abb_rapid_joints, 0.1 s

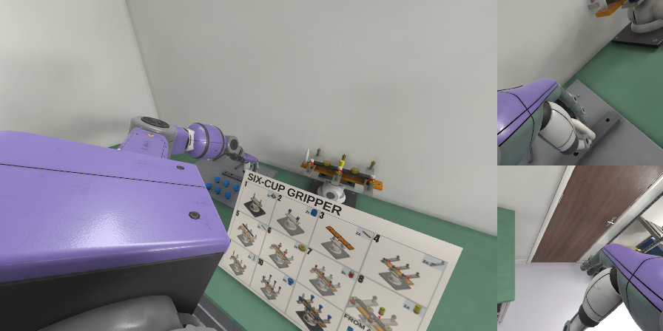R joints 45 110 21 99 103 -92 23, 380 -438 475, 0 0 -100, 98 -18 0, 96, tips 15 -12 123, 21 106 124, 4 106 125, -13 107 122. L joints 88 90 -88 68 112 -29 -17, 429 654 60, 2 0 -100, -96 -27 -2, 17, tips 15 -31 124, 24 -62 126, 6 -64 125, -10 -40 66. Torso joints 431. Base. Head 63 32. Camera 127 80 516, 39 76 -52, 89 -45 0
T_ROB_R: MoveAbsJ [45.5,110.0,20.9,98.5,103.4,-91.5,23.0], vmax, fine, tool0;
T_ROB_R: g_MoveTo 96.0;
T_ROB_R: Set_thumb [15.0,-12.0,123.1];
T_ROB_R: Set_index [21.1,105.7,124.2];
T_ROB_R: Set_middle [4.0,106.2,125.3];
T_ROB_R: Set_ring [-12.5,106.7,121.6];
T_ROB_L: MoveAbsJ [88.4,90.5,-88.1,68.4,111.8,-28.9,-16.9], vmax, fine, tool0;
T_ROB_L: g_MoveTo 17.2;
T_ROB_L: Set_thumb [15.2,-30.6,124.3];
T_ROB_L: Set_index [23.8,-61.8,125.6];
T_ROB_L: Set_middle [6.1,-63.9,124.9];
T_ROB_L: Set_ring [-9.9,-40.4,65.6];
Set_torso [431.0];
Set_base [0.0,0.0,0.0];
Set_head [63.1,31.5];

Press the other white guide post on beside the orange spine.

T_ROB_R: Set_thumb [14.9,-11.9,123.1];
T_ROB_L: MoveAbsJ [88.4,90.4,-88.0,68.1,112.0,-28.9,-17.0], vmax, fine, tool0;
T_ROB_L: g_MoveTo 9.0;
T_ROB_L: Set_thumb [15.2,-34.6,124.3];
T_ROB_L: Set_index [23.8,-55.8,125.6];
T_ROB_L: Set_middle [6.1,-59.9,124.9];
T_ROB_L: Set_ring [-9.9,-40.4,65.7];
Set_head [63.0,31.5];
